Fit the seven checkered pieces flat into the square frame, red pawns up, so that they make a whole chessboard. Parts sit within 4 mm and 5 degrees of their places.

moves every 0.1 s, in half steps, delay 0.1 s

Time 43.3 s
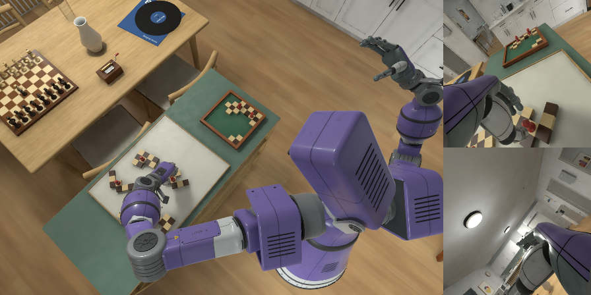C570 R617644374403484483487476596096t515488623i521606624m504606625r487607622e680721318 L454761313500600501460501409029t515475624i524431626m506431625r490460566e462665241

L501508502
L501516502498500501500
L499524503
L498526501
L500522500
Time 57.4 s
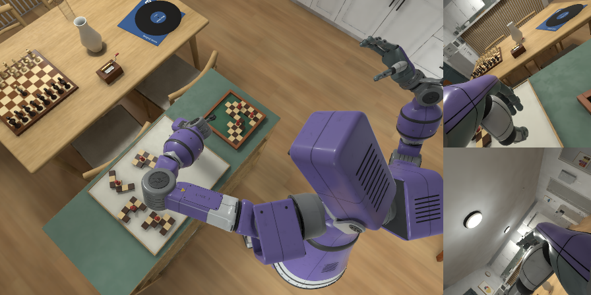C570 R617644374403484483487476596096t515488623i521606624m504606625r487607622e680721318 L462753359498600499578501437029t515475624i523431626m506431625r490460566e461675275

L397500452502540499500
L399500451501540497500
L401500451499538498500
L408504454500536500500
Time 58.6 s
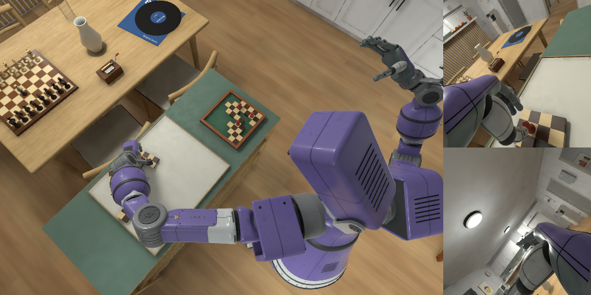C570 R617644374403484483487476596096t515488623i521606624m504606625r487607622e680721318 L418761337500600500528500404029t515475624i523431626m506431625r490460566e459678260

hold
L498510501
L498518501
L497526499
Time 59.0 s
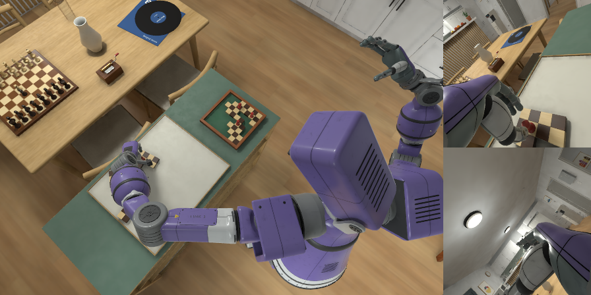C570 R617644374403484483487476596096t515488623i521606624m504606625r487607622e680721318 L418763337500600500528500404029t515475624i523431626m506431625r490460566e460678261

L497528499
L499526498
L500518500
L500510500
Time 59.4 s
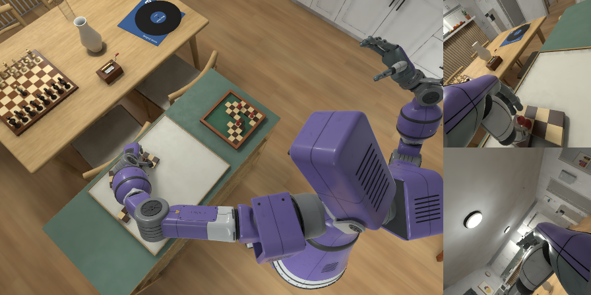C570 R617644374403484483487476596096t515488623i521606624m504606625r487607622e680721318 L417767337500600500528500404029t515475624i523431626m506431625r490460566e460680263

L498506501499500498500
hold
hold
hold
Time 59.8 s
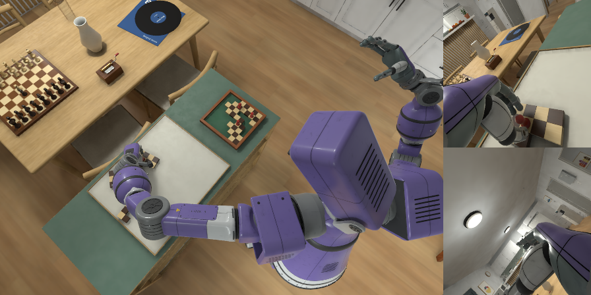C570 R617644374403484483487476596096t515488623i521606624m504606625r487607622e680721318 L417768337501600499527499404029t515475624i523431626m506431625r490460566e460681264

Lt500498500i500504500m500503500
Lt500496500i500506500m500505500
Li500506500m500505500
Lt500496501i500506500m500505500
Li500506500m500505500
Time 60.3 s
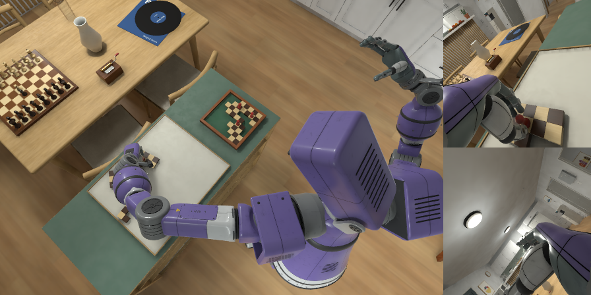C570 R617644374403484483487476596096t515488623i521606624m504606625r487607622e680721318 L417768337501600499527499404019t515471624i524438626m506437625r490460566e460681264

Lt500496500i500506500m500505500
Lt500494500i500507500m500506500
Lt500494500i500503500m500506500
Lt500499500i500501499m500506500
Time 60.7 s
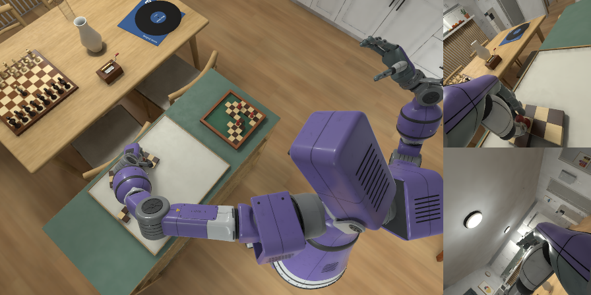C570 R617644374403484483487476596096t515488623i521606624m504606625r487607622e680721318 L417768337501600500528499404010t515468625i524443627m507443626r490460566e460681264

Lt500495498i499505498m500501499
Lt500490497i499508498m500502498r500500499
Lt500488497m499502498r500500497
Lt501489497m499503498
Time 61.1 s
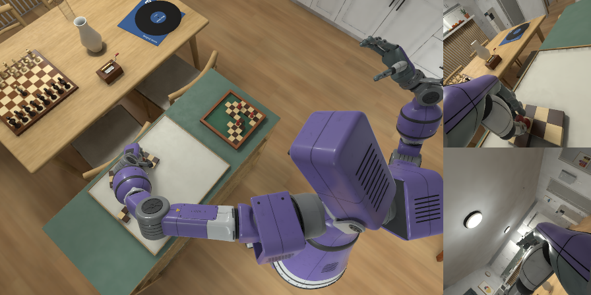C570 R617644374403484483487476596096t515488623i521606624m504606625r487607622e680721318 L417768337501600499528499404008t514467625i525444626m506444626r490460565e460681264

Lm500504498
Lt502491498r500501498
Li498505499
hold
Li498505498r500501498
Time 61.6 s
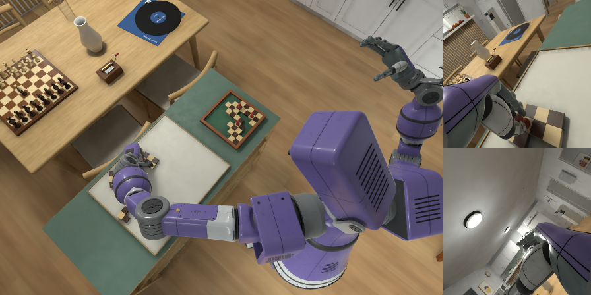C570 R617644374403484483487476596096t515488623i521606624m504606625r487607622e680721318 L417768337501600499528499404008t514467625i525444627m507444625r490461562e460681264

hold
hold
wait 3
L500496500
L500488500
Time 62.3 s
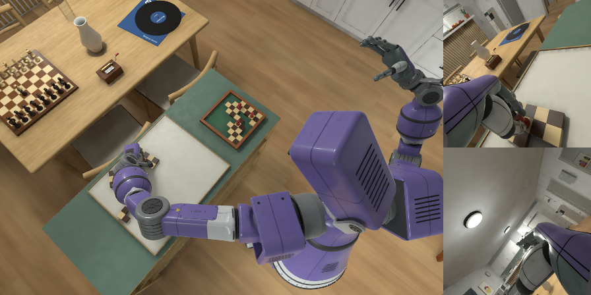C570 R617644374403484483487476596096t515488623i521606624m504606625r487607622e680721318 L417768337500600499527499404008t515467625i524444626m507444625r490462560e460681264

L500474500
L500460500
L500448500
L500446500
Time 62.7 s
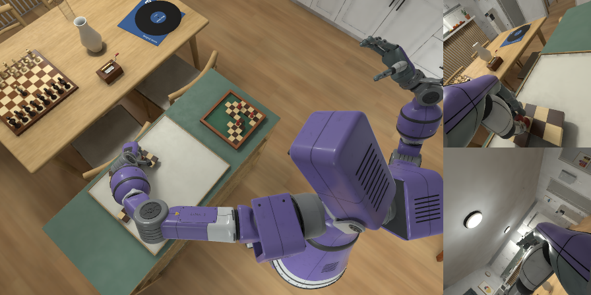C570 R617644374403484483487476596096t515488623i521606624m504606625r487607622e680721318 L417761337500600500527499404008t515467625i524444626m507444625r490462560e459678260

L500456500
L500468500
L500484500500500500500
hold
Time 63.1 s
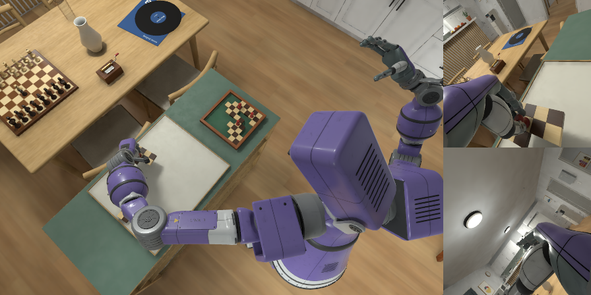C570 R617644374403484483487476596096t515488623i521606624m504606625r487607622e680721318 L417754337500600500528499404008t515467625i524444626m507444625r490462560e459677257

hold
L505494504500498500500
L511488509500494500500
L526480521500488500500
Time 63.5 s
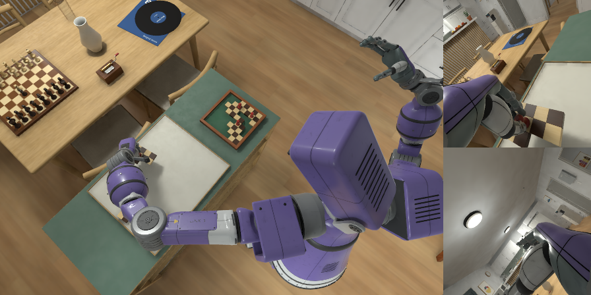C570 R617644374403484483487476596096t515488623i521606624m504606625r487607622e680721318 L418753338500600500529499404008t515467625i524444626m507444625r490462560e460676257

L543476531500480500500
L560480546497470499500
L572490552497462499500
L575496557500460500500
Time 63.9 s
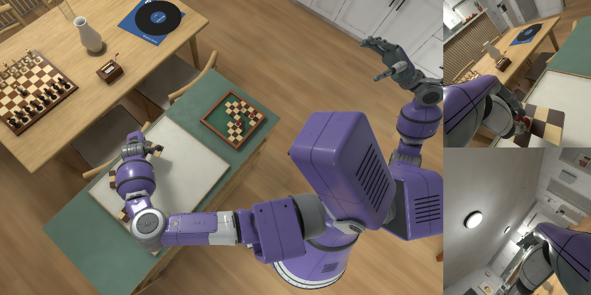C570 R617644374403484483487476596096t515488623i521606624m504606625r487607622e680721318 L430749346501600498547498412008t515467625i524444626m507444625r490462560e459676257

L578498558501460502500
L580500557500460500500e501490562
L583500557499458498500
L582498556500458500500
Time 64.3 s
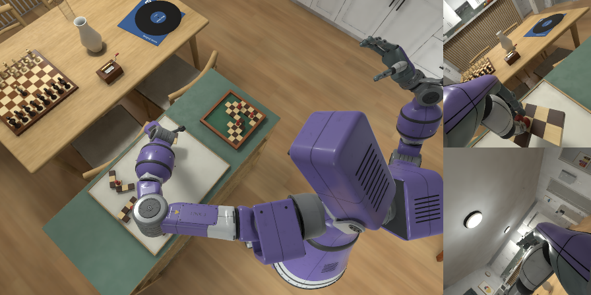C570 R617644374403484483487476596096t515488623i521606624m504606625r487607622e680721318 L446749358501600498570498429008t515467625i524444627m507444625r490462560e460674269

L586502555499460498500
L585502553499460498500
L584500552499460498500
L584498552500460500500e540496601
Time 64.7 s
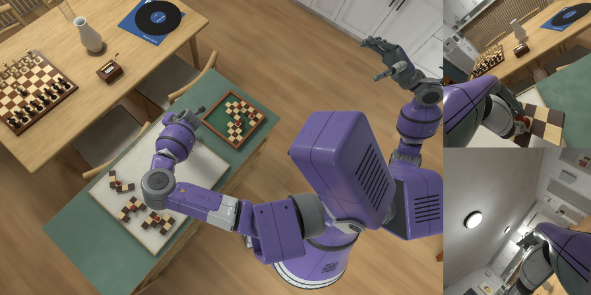C570 R617644374403484483487476596096t515488623i521606624m504606625r487607622e680721318 L463749368502600498587497451008t515467625i524444627m507444625r490462560e464675288

L587498552499460498500e549496604
L587498552499460498500
L584500549499460498500
L584498549500460500500
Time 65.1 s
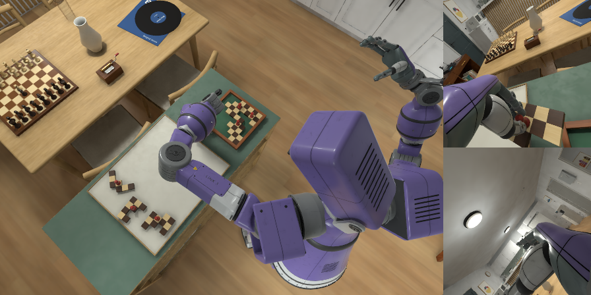C570 R617644374403484483487476596096t515488623i521606624m504606625r487607622e680721318 L481749379504600499598496478008t515467625i524444627m507444625r490462560e475675308

L582500546500462500500
L576502540499464498500e576510572
L568506536499468498500
L547514526500478500500
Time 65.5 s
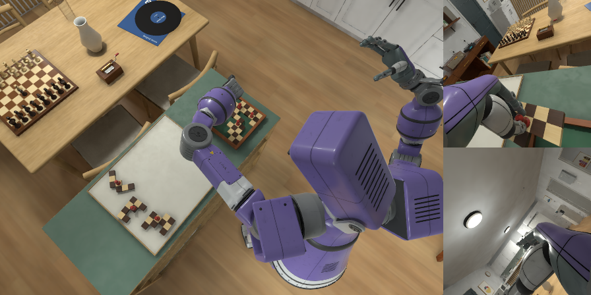C570 R617644374403484483487476596096t515488623i521606624m504606625r487607622e680721318 L496749388504600500600496504008t515467625i524444627m507444625r490462560e490678323

L529530514500488500500
L512538507500494500500
L504544502
L500542500
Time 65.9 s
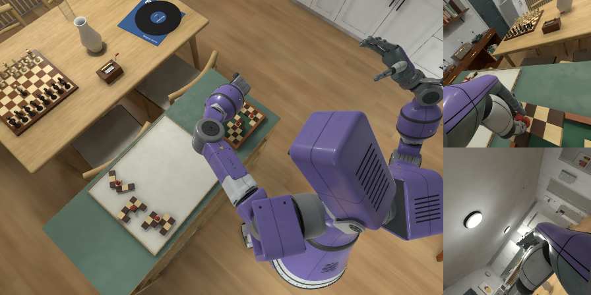C570 R617644374403484483487476596096t515488623i521606624m504606625r487607622e680721318 L500757390504600499599496510008t515467625i524444627m507444625r490462560e496683327

L500534500
L498522501
L499512498
L500504500
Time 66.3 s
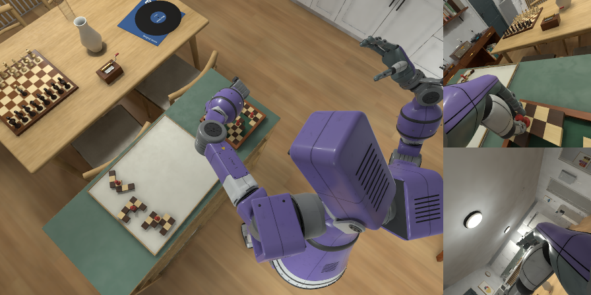C570 R617644374403484483487476596096t515488623i521606624m504606625r487607622e680721318 L500762390504600499599496510008t515467625i524444627m507444625r490462560e498686327

hold
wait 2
L500506500499498498500
L500512500
L500512500499498498500
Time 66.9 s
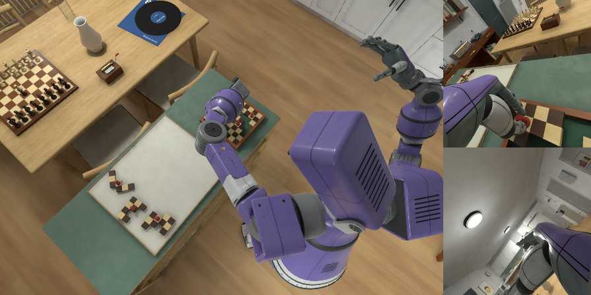C570 R617644374403484483487476596096t515488623i521606624m504606625r487607622e680721318 L500763390505600499599495511008t515467625i524444627m507444625r490462560e498687327

L500506500
L500504500
L500506500
L500508500
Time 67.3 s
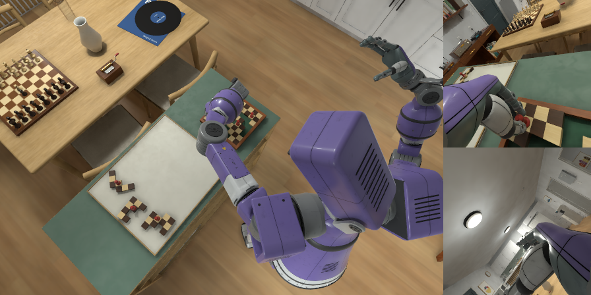C570 R617644374403484483487476596096t515488623i521606624m504606625r487607622e680721318 L500764390506600499599495511008t515467625i524444627m507444625r490462560e499688327

L500510500
L499508498
L497508499
hold
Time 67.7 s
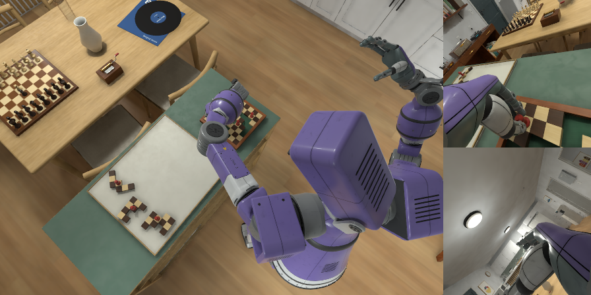C570 R617644374403484483487476596096t515488623i521606624m504606625r487607622e680721318 L500766390505600499599495511008t515467625i524444627m507444625r490462560e499689327

L498506501
L498504501
L498506501
hold
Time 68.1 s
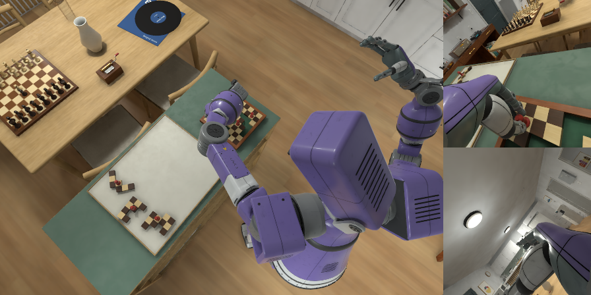C570 R617644374403484483487476596096t515488623i521606624m504606625r487607622e680721318 L500767390505600499599495511008t515467625i524444627m507444625r490462560e499689327

hold
L500500500
hold
Lt501493499i499504499m500503499r500500499
Lt500498500i500501500m500501500
Lt500501500i500499500m500499500r500500501
L500498500m500499500r500500501
L501496502t500502500i499498500m500498500
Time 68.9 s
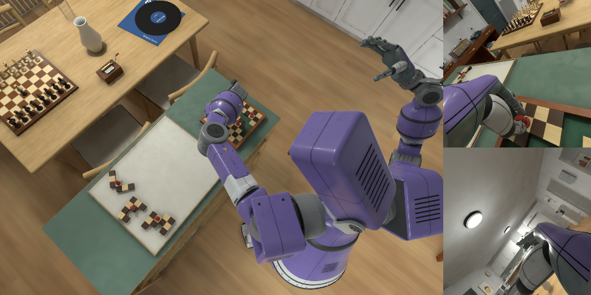C570 R617644374403484483487476596096t515488623i521606624m504606625r487607622e680721318 L500767390505600499599495511010t514468626i525443627m507443625r490462560e499689327

L498490501t500502500i500498500m500497500
L499482498t500505499i499493499m500494499r500500501e493482500
L495464496500502500500t501509499i500488499m500490500r500499503
L493448493500504500500t501506499i500491499r500499504
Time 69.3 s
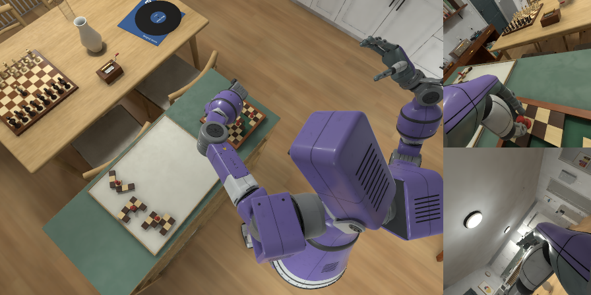C570 R617644374403484483487476596096t515488623i521606624m504606625r487607622e680721318 L499765390505600499599495511019t514472625i524438626m507438625r490462561e498686327

L480444475500510500500t500502500
L466450453500518500500t500499500r500499502
L450470430500526500500
L441488414500532500500
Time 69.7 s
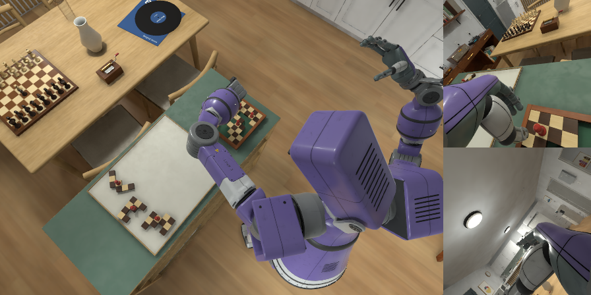C570 R617644374403484483487476596096t515488623i521606624m504606625r487607622e680721318 L494754383505600499600495502030t515476625i524431625m507431625r490460565e484679318

L437500405498536501500r500500501e411478398
L439500404500536500500e422478389
L441500400500536500500
L443500399500536500500
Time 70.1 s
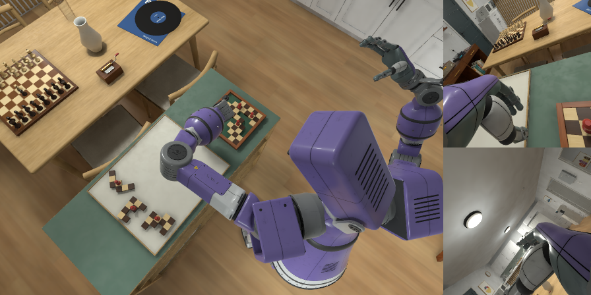C570 R617644374403484483487476596096t515488623i521606624m504606625r487607622e680721318 L482753364504600499597496477029t515475625i524431625m507431626r490460566e467675295

L445502397498536501500
L446502399500536500500
L445502397501536502500
L446502396501536502500
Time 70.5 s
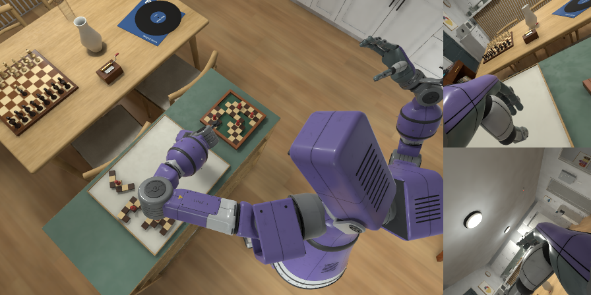C570 R617644374403484483487476596096t515488623i521606624m504606625r487607622e680721318 L470754343503600498588497452029t515475625i524431625m507431626r490460566e460676265

L449500397500536500500
L449500394500536500500e530510334
L451500396502536499500e546508348
L452502395502538499500
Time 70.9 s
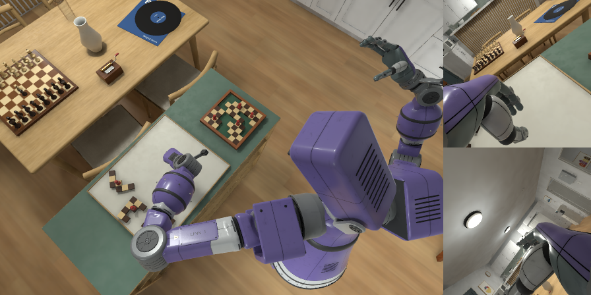C570 R617644374403484483487476596096t515488623i521606624m504606625r487607622e680721318 L460754322501600498573497431029t515475625i524431625m507431626r490460566e465678232

L454500393503538501500
L458502396501536502500
L461500401500534500500
L464500408502534499500e526416475
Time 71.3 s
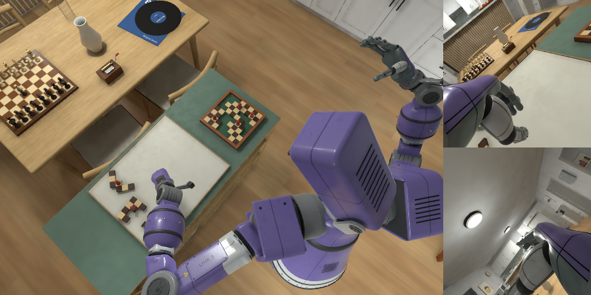C570 R617644374403484483487476596096t515488623i521606624m504606625r487607622e680721318 L451754301501600499552499415029t515475625i524431625m507431626r490460566e475669213

L470502424502528499500e510410508
L472502444501518502500e507448507
L480504456499514503500e516502482
L483504461501514502500e525536459
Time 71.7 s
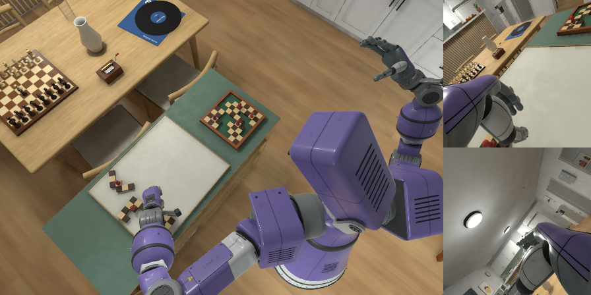C570 R617644374403484483487476596096t515488623i521606624m504606625r487607622e680721318 L445754286500600499537499407029t515475625i524431625m507431626r490460566e478659212

L486508459502516499500e529552454
L484522448502520499500
L483534444500522500500
L488534455500518500500
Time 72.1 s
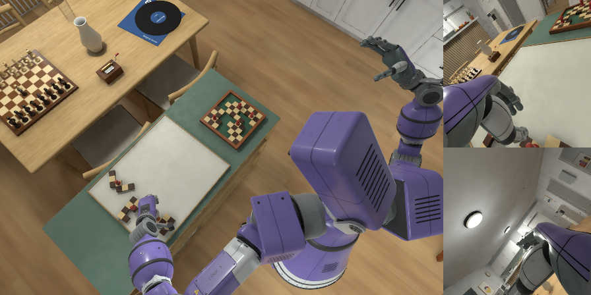C570 R617644374403484483487476596096t515488623i521606624m504606625r487607622e680721318 L441757276500600500526500403029t515475625i524431625m507431626r490460566e485672203

L495522475500512500500
L498510489
hold
L500500500
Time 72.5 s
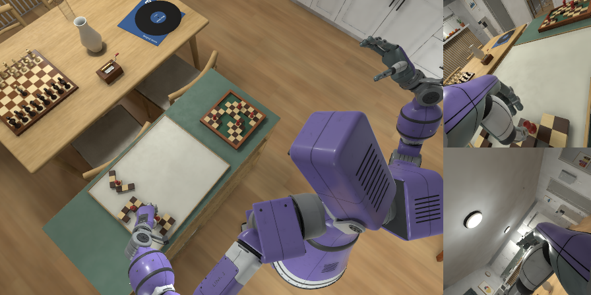C570 R617644374403484483487476596096t515488623i521606624m504606625r487607622e680721318 L440761271500600500519500402029t515475625i524431625m507431626r490460566e487677201

hold
hold
L500508500
L501516497
L501524497
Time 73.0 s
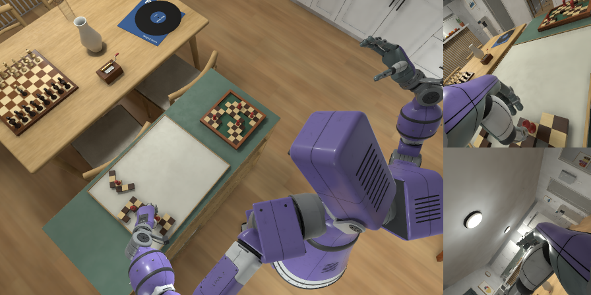C570 R617644374403484483487476596096t515488623i521606624m504606625r487607622e680721318 L440763271500600500519500402029t515475625i524431625m507431626r490460566e486678202

L502526496
L502522499500498500500
L502516499
L500512500
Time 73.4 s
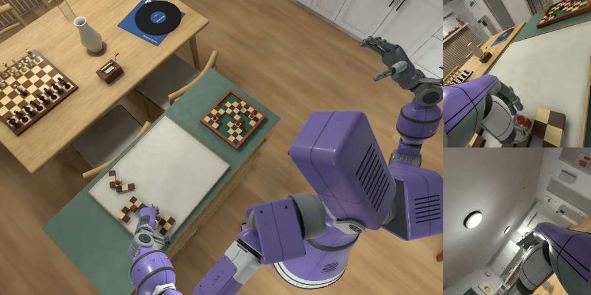C570 R617644374403484483487476596096t515488623i521606624m504606625r487607622e680721318 L441767271500600500520500402029t515475625i524431625m507431626r490460566e486680202

L500508500
hold
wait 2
Lt500494500i500505500m499506500
hold
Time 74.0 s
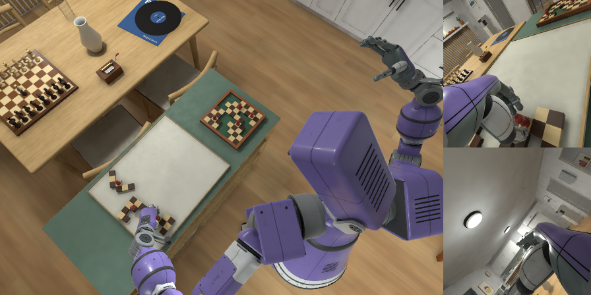C570 R617644374403484483487476596096t515488623i521606624m504606625r487607622e680721318 L441768271500600500520500402029t515475625i524431625m507431626r490460566e486681202

Lt500495500i500506500m500506500
Lt500495500i500506500m500506500
Lt500495500i500506500m500506500
Lt500495500i500506500m500506500
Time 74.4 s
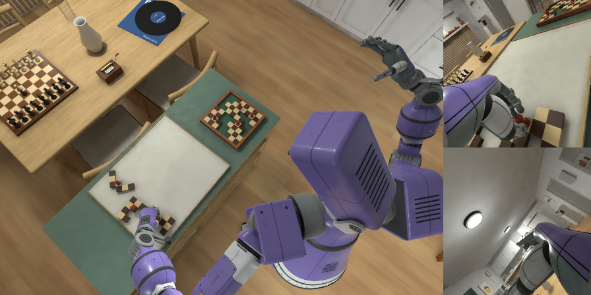C570 R617644374403484483487476596096t515488623i521606624m504606625r487607622e680721318 L441768271500600500520500402013t515468625i524439626m506440626r490460566e486681202

Lt500499500i500506500m500506500
Lt500498499i499502499m500502499
Lt500492498i499502499m500503498r500500499
Lt501487496i499503498m500504497r500500497
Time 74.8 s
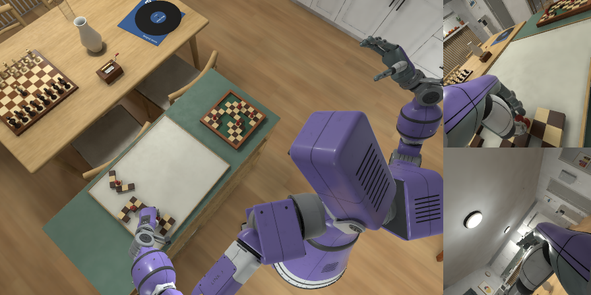C570 R617644374403484483487476596096t515488623i521606624m504606625r487607622e680721318 L441768271500600500520500402009t515467625i524442626m506443626r490460566e486681202

hold
Lt501490497i499505498r500500497
Lr500500497
Lr500500497
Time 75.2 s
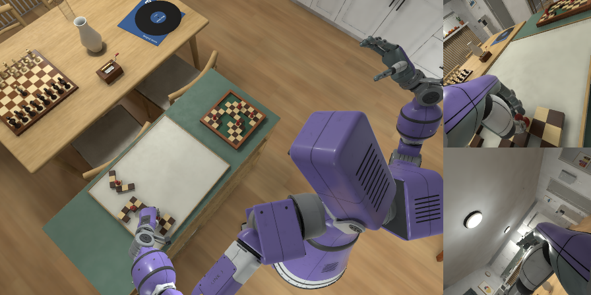C570 R617644374403484483487476596096t515488623i521606624m504606625r487607622e680721318 L441768271500600500520500402008t515465624i524442625m506443626r490460562e486681202

hold
Lr500502499
hold
Lr500502499
hold
hold
Lm500504498r500500499
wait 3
